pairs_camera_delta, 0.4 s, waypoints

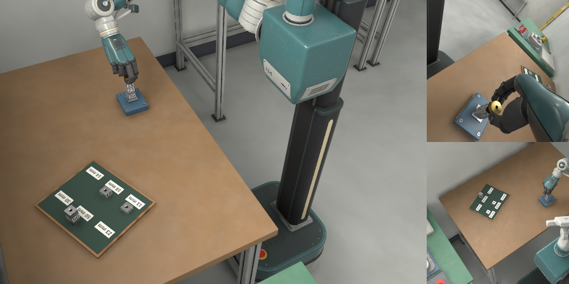R -268 -207 1363, -3 68 73, 58 61 -55, 20, tips 15 27 124, 24 62 125, 6 63 125, -10 42 56, -22 41 51. Base. Camera 975, 1 -68 -73

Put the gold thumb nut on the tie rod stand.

position x=+0 y=+1 z=+1 rotation rx=-1.0 ry=+31.5 rz=+33.6 grip=-15 thumb thumb_x=+2 thumb_y=+15 thumb_z=-4 index index_x=-1 index_y=-7 index_z=-2 middle middle_x=+0 middle_y=-6 middle_z=-2 ring ring_x=-1 ring_y=+1 ring_z=+0 little little_x=+0 little_y=+0 little_z=+0 | base forward=+0 left=+0 turn_left=+0.0
